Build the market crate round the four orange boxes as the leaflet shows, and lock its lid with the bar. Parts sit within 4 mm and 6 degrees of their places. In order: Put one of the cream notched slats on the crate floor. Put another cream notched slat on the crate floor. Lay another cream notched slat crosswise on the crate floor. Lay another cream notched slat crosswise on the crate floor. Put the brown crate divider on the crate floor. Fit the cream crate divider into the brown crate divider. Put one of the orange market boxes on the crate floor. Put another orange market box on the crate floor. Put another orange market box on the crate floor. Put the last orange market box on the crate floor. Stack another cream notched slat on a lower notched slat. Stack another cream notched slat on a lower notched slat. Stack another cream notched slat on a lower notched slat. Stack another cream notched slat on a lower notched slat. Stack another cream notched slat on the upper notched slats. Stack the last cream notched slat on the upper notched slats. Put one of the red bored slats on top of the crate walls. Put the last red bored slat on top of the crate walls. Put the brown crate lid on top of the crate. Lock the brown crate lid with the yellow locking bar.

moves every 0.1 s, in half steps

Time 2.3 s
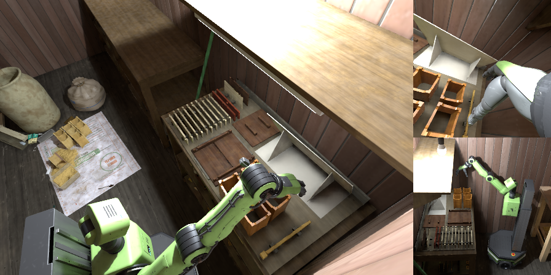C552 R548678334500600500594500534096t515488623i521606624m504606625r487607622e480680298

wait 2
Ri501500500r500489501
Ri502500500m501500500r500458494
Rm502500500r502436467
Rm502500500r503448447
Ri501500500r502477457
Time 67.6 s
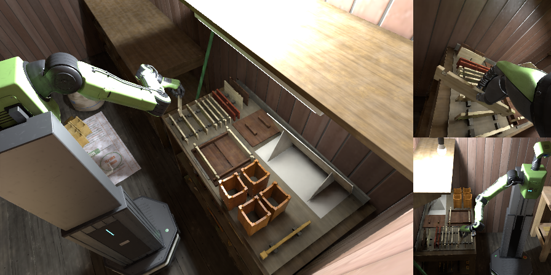C552 R448717498520598498598480505005t515536625i525556626m507557625r490538559e440663429

B505500482
B508500472
R500500500500502500500 B512500462
R502500499 B515499454
B517499445
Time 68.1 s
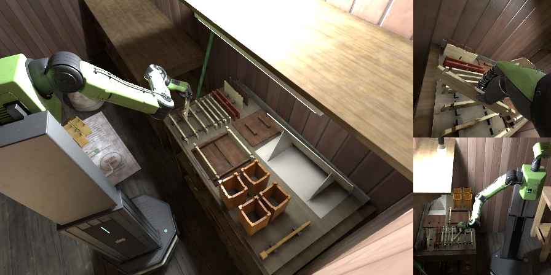C552 R461717491520598495598480492005t515536625i525556626m507557625r490538559e443663425

B519499438
B522499432
R502500499 B524498426
B525498421
B526498418
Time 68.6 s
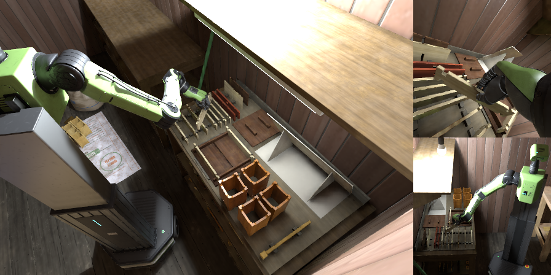C552 R485718471518598490592480468005t515536625i525556626m507557625r490538559e451663412

B527498416
R499500498 B527498413
B527497412
B527497413
B527498417
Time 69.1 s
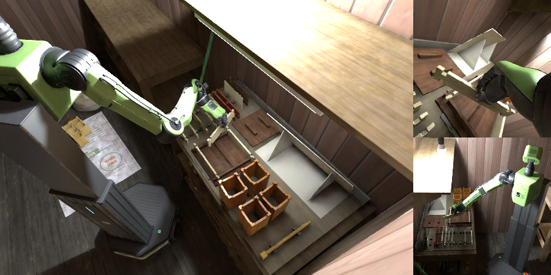C552 R505718440514598485578480441005t515536625i525556626m507557625r490538559e455663394

B526498421
B525498424
B523498428
B521498435
B518498442
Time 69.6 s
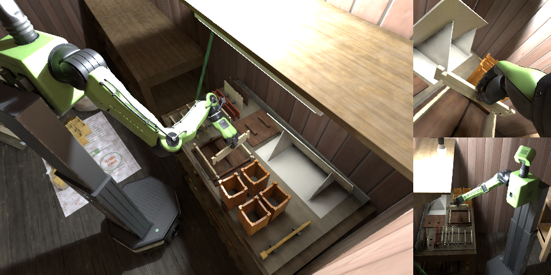C552 R515718410510598482560480423005t515536625i525556626m507557625r490538559e454663379

B516499451
R498496501 B513499460
B511499467
B508499475
B505499485
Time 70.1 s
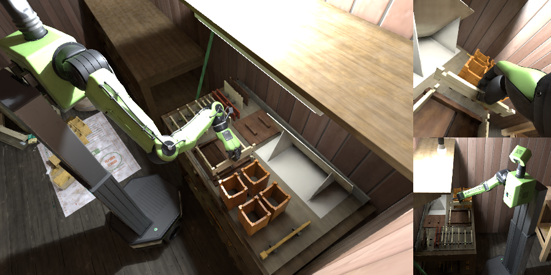C552 R517717396507598481550480416005t515536625i525556626m507557625r490538559e452663371

R500498500
hold
R498498501
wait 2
B500500500
hold
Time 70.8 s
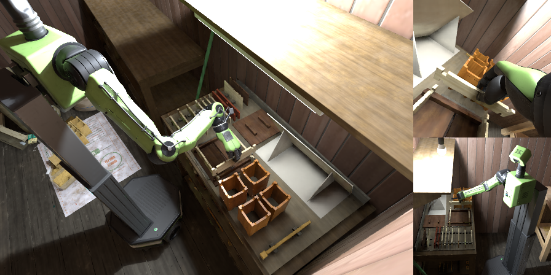C552 R517717395507598481550480416005t515536625i525556626m507557625r490538559e452663370

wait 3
R500502500
R502516506503502500500
R503528510508502501500
R502532513508502501500
R501526512506502501500
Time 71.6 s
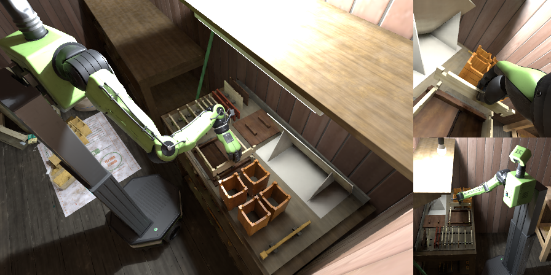C552 R517722397506599485549484414005t515536625i525556626m507557625r490538559e451665373

R500518507506502501500
R501510504
R500508503
R500510500
R500512500501500502500
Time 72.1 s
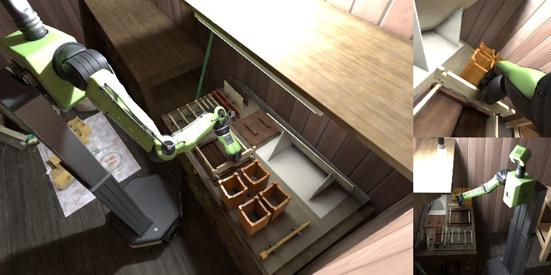C552 R517726398506599487548486413005t515536625i525556626m507557625r490538559e451666374

R500514500
R500516500503500500500
R500516500
R500516500503500500500
R500514500
